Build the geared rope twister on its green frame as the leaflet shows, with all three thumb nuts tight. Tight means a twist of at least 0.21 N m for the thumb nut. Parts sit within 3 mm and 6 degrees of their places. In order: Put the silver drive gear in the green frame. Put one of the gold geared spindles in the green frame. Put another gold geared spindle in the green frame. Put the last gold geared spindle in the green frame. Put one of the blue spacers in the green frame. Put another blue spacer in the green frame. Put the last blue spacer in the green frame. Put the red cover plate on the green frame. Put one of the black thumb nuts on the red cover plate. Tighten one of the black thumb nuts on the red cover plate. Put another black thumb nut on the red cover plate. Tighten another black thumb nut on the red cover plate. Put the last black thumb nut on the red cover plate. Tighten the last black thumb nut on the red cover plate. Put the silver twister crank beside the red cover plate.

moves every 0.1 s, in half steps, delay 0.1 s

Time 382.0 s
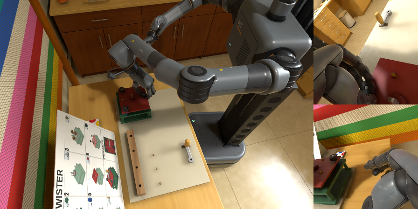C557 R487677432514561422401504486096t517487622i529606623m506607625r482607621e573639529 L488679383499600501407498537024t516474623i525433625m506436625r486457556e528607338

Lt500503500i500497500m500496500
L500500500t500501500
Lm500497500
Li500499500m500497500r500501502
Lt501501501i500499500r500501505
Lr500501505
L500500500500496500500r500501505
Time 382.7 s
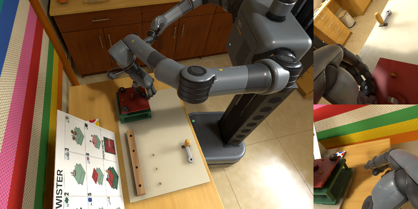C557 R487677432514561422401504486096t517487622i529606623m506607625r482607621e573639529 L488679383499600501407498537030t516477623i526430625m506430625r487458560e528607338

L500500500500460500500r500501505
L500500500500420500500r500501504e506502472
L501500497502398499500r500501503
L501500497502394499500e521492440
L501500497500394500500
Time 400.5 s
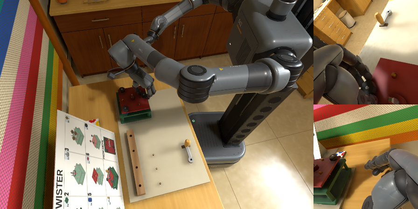C557 R487677432514561422401504486096t517487622i529606623m506607625r482607621e573639529 L488678383499600501407498537029t516476624i526430625m506432625r487458557e528607338

Lm500499500r500501505
Lr500501505
Lt501500500r500501505
L500500500500490500500
L500500500500452500500
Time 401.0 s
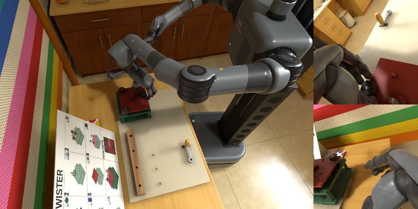C557 R487677432514561422401504486096t517487622i529606623m506607625r482607621e573639529 L488678383499600501407499536032t517477624i526429625m506429625r487460566e528607338

L500500500500414500500
L499500498500398500500e516500450
L501500497500394500500
L501498497502394499500e532488426
L500498500503394501500
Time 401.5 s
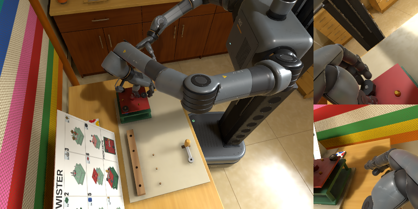C557 R487677432514561422401504486096t517487622i529606623m506607625r482607621e573639528 L487679382498600499410498457032t517477624i526429625m506429625r487460566e533607324

L500498500501394502500e548472421
L502498499503392501500
L500498500503392501500e558458434
L502500499503396501500
L500498500501408502500e547446469
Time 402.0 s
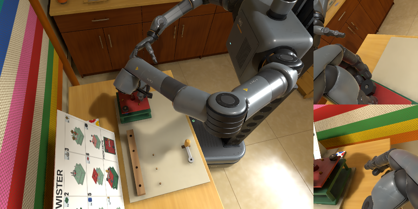C557 R487677432514561422401504486096t517487622i529606623m506607625r482607621e573639528 L486679380499600498486498401032t517477624i526430625m506429625r487460566e546597306

L500498500501420502500
L500498500501430502500e521430508
L501498502503450501500
L502498503501466502500
L500500500501470502500
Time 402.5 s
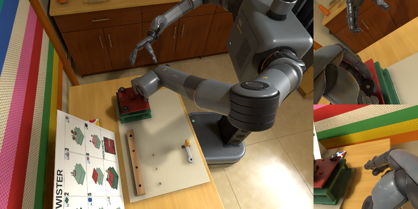C557 R487677432514561422401504486096t517487622i529606623m506607625r482607621e573639528 L487679380501600498547498412032t517477624i526430625m506429625r487460566e551581308

L500498500500472500500e504468518
L506500501500472500500
L504502500500472500500
L501500497500466500500
L499500498500444500500
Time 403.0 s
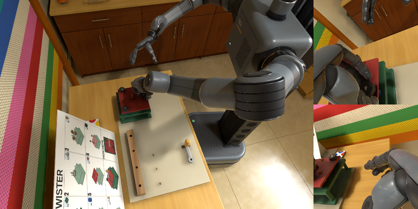C557 R487677432514561422401504486096t517487622i529606623m506607625r482607621e573639529 L488679379501600498569498428032t517477624i526430625m506429625r487460566e554584305

L498498501501422502500
L497496502502438503500
L498498501502472503500
hold
Lt500498500i500502500m500502500
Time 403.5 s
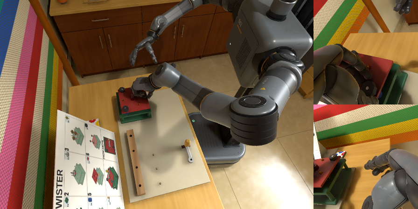C557 R487677432514561422401504486096t517487622i529606623m506607625r482607621e573639529 L488678380501600499594499465032t517477624i526430625m506429625r487460566e553592301

Lt500495500i499506500m500506500
Lt500495500
Lt500495500i499506500m500506500
Lt499500500i500501500m500506500
Lt500501500m500506500
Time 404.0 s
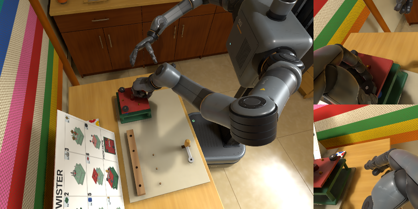C557 R487677432514561422401504486096t517487622i529606623m506607625r482607621e573639529 L488678380501600499593499464022t517474624i525434625m506436625r487460566e554592301

Lt500497499i500504499m500501499
L500500500t501490498i499507498m500503498r500500499
Lt501486497i499509498m500504497r500500497
Li499508498m500505498
Lr500500497
L500500500500512500500r500500497
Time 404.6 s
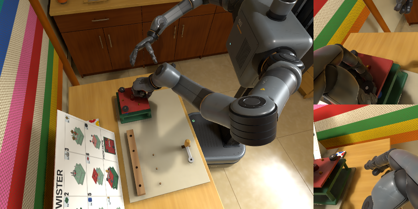C557 R487677432514561422401504486096t517487622i529606623m506607625r482607621e573639529 L488678380501600499593499464019t517473624i525436625m506438624r487460563e553592301

L500500500499528498500r500500497
L500500500499548498500
L502502499499564498500r500500497
L502500499500560500500t501486496i499508498m500505498
L502500499500544500500t501485496i499509498m500506498r500499497e489442542
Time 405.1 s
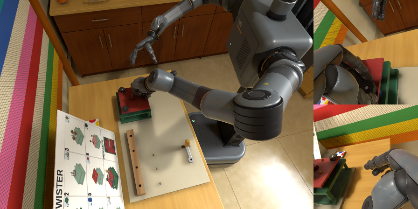C557 R487677432514561422401504486096t517487622i529606623m506607625r482607621e573639529 L488678380501600498570498428019t517472624i525436625m506438624r487460559e554585304

L499500498500534500500t502484495i499510497e486450542
L499500498500532500500e490486518
L499500498498534501500m500506497r500499499
L499500498498544501500
L499500498499554498500
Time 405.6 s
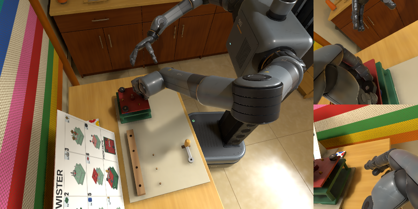C557 R487677432514561422401504486096t517487622i529606623m506607625r482607621e573639529 L487679380499600498542499409018t518472623i525436625m506439624r487458557e552585305

L500500500499564498500
L500500500500572500500
L500500500502576499500
L502500499499578498500t500484496r500499500
L501500497499578498500e458532542
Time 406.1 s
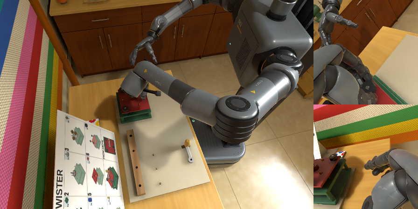C557 R487677432514561422401504486096t517487622i529606623m506607625r482607621e573639529 L487678381498600499478499403018t518472623i525436625m506438624r487458557e544601307

L499500498499578498500
L500500500500576500500
L499500498498576501500e462518556
L499500498497578499500
L500500500497578499500
